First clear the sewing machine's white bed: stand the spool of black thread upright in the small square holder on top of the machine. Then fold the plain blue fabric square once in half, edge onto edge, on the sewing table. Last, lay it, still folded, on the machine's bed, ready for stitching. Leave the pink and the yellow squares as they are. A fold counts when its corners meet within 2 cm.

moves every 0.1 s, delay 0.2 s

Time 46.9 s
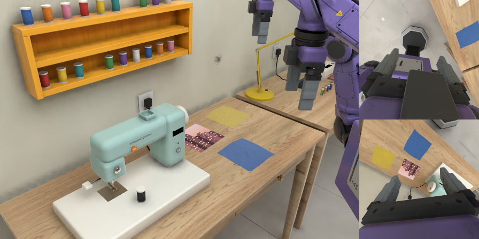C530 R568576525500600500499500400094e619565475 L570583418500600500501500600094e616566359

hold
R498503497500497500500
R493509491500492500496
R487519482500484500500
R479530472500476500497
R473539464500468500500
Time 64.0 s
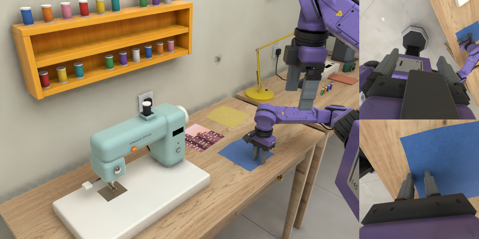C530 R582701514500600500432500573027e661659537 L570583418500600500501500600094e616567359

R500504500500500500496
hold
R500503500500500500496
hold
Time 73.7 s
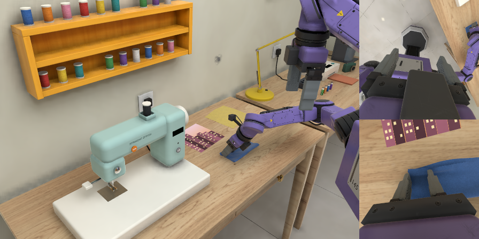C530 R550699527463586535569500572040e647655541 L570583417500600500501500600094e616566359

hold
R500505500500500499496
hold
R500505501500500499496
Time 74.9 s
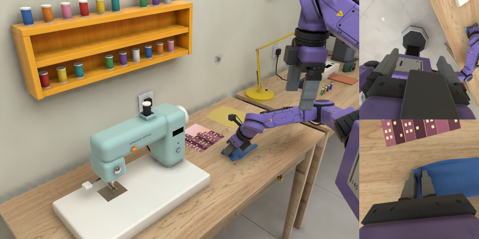C530 R550699527464586535569500572017e648655541 L570583417500600500501500600094e616566359

hold
R501505501500500500497
hold
hold
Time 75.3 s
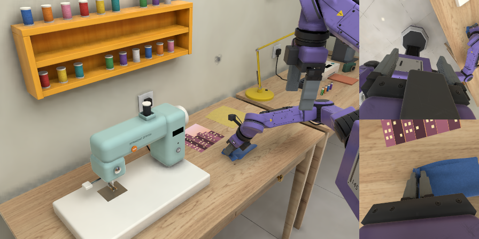C530 R550699527464587535569500572011e647655541 L570583417500600500501500600094e616566359

hold
R500505501500500499497
R500505501500500499504
R500504501500500499504
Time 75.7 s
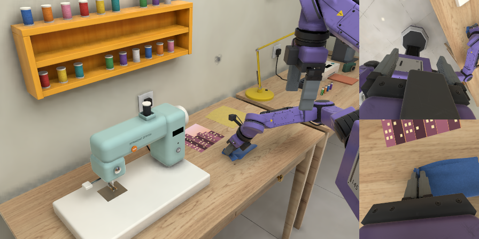C530 R550699527463586535569500572008e648655541 L570583417500600500501500600094e616566359

hold
hold
hold
R498494498
R495486495
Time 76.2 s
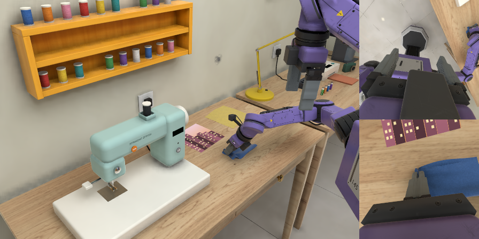C530 R550699527464586535569500572003e647655541 L570583417500600500501500600094e616566359

R491472491
R489461488e481464509
R490461488e479460507
R492468489e483464505
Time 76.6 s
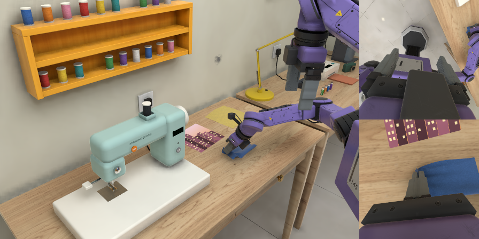C530 R549696526464587535569500572003e645652542 L570583418500600500501500600094e616567359

R495480493
hold
hold
hold
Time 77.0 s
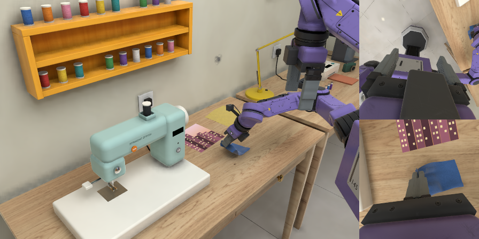C530 R546685523464587535569499572003e639641544 L570583418500600500501500600094e616566359

hold
hold
R496492496
R492481491
R486464483501501501500
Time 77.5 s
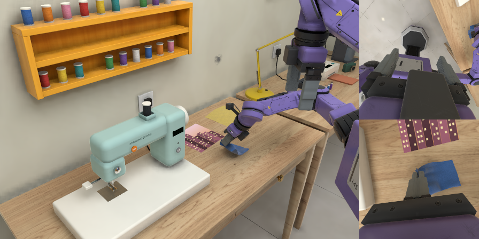C530 R546684522464587535569500572003e639640544 L570583418500600500501500600094e616566359

R480452475502501502500
R472444466502501502500
R465442457502501503500
R458447448502501503500
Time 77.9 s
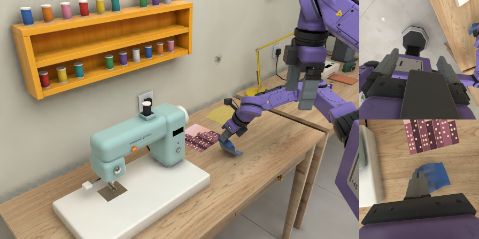C530 R542675518464586536570500572003e633629543 L570583418500600500501500600094e616566359

R453454441502500503500
R450461437502500503500
R448468434502500503500
R447477435502500504500
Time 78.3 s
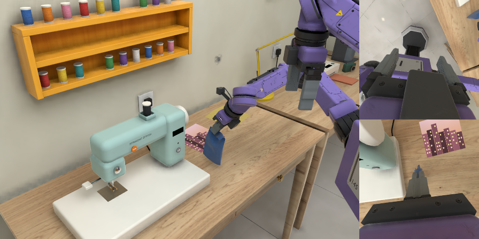C530 R530657504462584539571499570003e617605533 L570583418500600500501500600094e616566359

R447487438501500504500
R448502445499500505500
R450515452497500507500
R452528460495501508500
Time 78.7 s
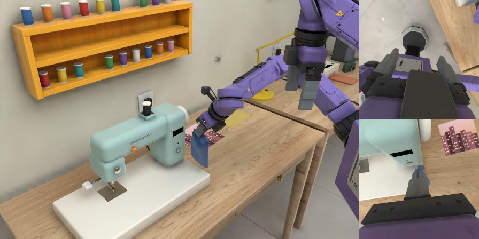C530 R514649483460581542572499570003e599594515 L570583418500600500501500600094e616566359

R454536466495501508500
R455541469495501507500
R456542470495501507500
R457542471495501507500
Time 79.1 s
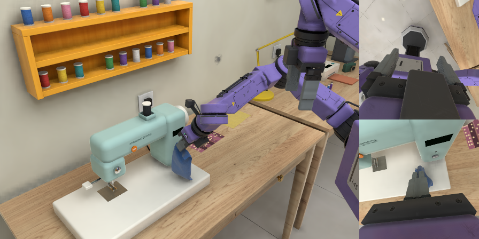C530 R498655469455580540572507569003e586599501 L570583418500600500501500600094e616566359

R458541472495501508500
R461536474495500507500
R466531476496500506500
R469526478496499506500
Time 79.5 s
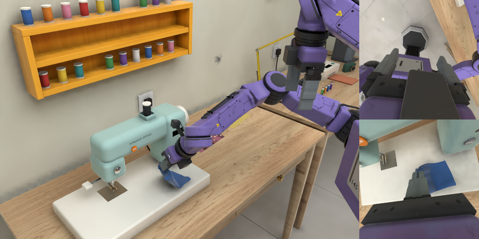C530 R485668459450579536573515567003e576609490 L570583418500600500501500600094e616566359

R472523479497499505500
R472520480497498505500
R473519480497498505500
R475517481497498505500
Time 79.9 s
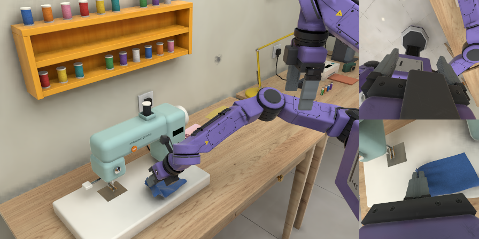C530 R474678450446578532571522566003e572619480 L570583418500600500501500600094e616566359

R478515484
R485510490498499503500
hold
hold
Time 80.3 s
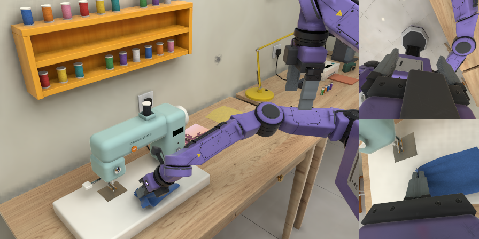C530 R466683443442576528569528567003e570627470 L570583418500600500501500600094e616566359

hold
hold
hold
R500500501501500500515
